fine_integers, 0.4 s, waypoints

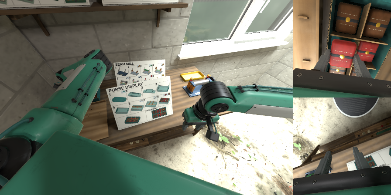R 371 -112 1103, 0 0 -100, -32 95 0, 52. L 486 698 931, 0 0 -100, 83 55 0, 55. Base. Head 17 49. Camera 131 24 1525, 63 19 -75, 29 -96 0
37084,-11163,110324,-5041,30986,-41,5207,48584,69791,93123,-14819,-27680,-58,5505,0,0,0,2991,8483

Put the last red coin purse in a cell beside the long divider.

37090,-11161,110324,-5040,30984,-22,5207,48506,69766,92102,-14821,-27676,-69,5006,-2,-8,-4,3014,8477
